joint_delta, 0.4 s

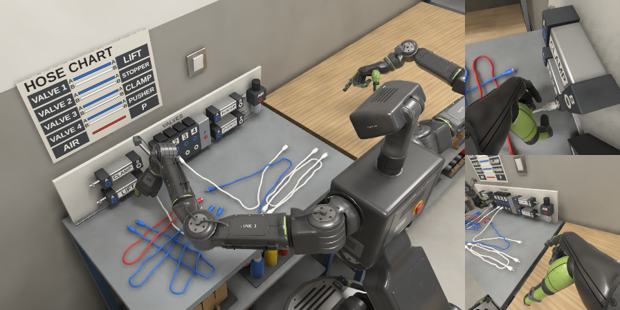R joints 59 100 -53 96 144 -69 -10, 366 -403 203, -17 65 -74, 97 26 0, 72, tips 15 -12 123, 15 105 124, 6 44 74, -10 40 66, -21 39 59. L joints 78 44 -69 67 55 -84 129, 658 375 67, 48 -34 -81, 7 -90 42, 14, tips 17 -26 106, 17 -68 107, 7 -44 74, -10 -40 66, -21 -39 59. Torso joints 377. Base. Camera -285 783 1147, 55 -46 -70, -67 -74 -4

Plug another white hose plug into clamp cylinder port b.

R500499500499499500500500t500500500i501500501m501500500r500499501l500500501 L535539499661520427509501t500500500i500500500m500500501r500500500l501500500 B500500500
